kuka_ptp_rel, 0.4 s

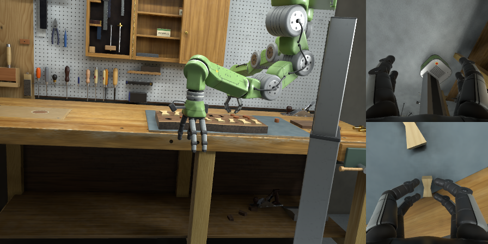R joints 51 44 18 17 28 -95 -23, 444 -645 911, -1 0 -100, 100 2 -1, 29, tips 18 -22 147, 18 23 146, -18 22 146, -18 -23 146. L joints 51 -29 73 63 51 -136 131, 311 478 983, -1 0 -100, 65 -76 0, 126, tips 18 74 147, 18 -74 147, -18 -74 147, -18 74 147. Torso joints 839. Base. Camera -87 1599 1315, 35 -91 -22, -92 -38 8

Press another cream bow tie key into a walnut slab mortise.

R: PTP_REL {A1 0.01, A2 1.89, A3 -2.83, A4 -0.45, A5 -0.75, A6 1.81, A7 -0.75}
R: GRIP(14.7)
R: SET_thumb({thumb_x 0.0, thumb_y 4.9, thumb_z 0.8})
R: SET_index({index_x 0.0, index_y -5.1, index_z 1.2})
R: SET_middle({middle_x 0.0, middle_y 0.0, middle_z 0.9})
R: SET_ring({ring_x 0.0, ring_y -0.3, ring_z 1.3})
L: PTP_REL {A1 -0.05, A2 -0.03, A3 0.02, A4 0.02, A5 -0.01, A6 -0.01, A7 0.05}
